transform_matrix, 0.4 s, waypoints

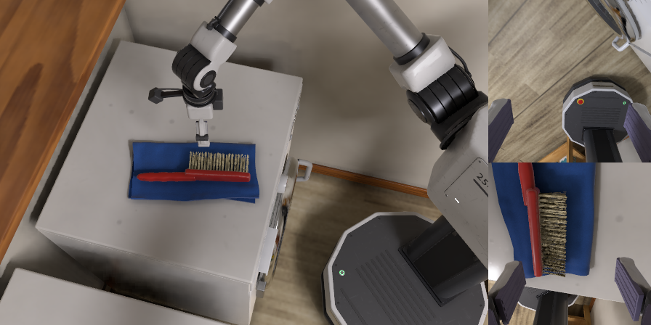R 466 -515 175, 0 0 -100, -51 -86 0, 80. L 680 247 209, 0 0 -100, 0 -100 0, 96. Camera 667 10 1139, -22 -37 -90, -86 51 0
right matrix: 0.863 -0.505 -0.001 0.466 -0.505 -0.863 0.001 -0.515 -0.002 0.000 -1.000 0.175; gripper: 0.080
left matrix: 1.000 -0.001 0.000 0.680 -0.001 -1.000 0.001 0.247 0.000 -0.001 -1.000 0.209; gripper: 0.096

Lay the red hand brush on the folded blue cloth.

right matrix: 0.863 -0.505 -0.002 0.464 -0.505 -0.863 0.001 -0.516 -0.002 0.000 -1.000 0.175; gripper: 0.081
left matrix: 1.000 -0.001 -0.001 0.680 -0.001 -1.000 0.001 0.247 -0.001 -0.001 -1.000 0.209
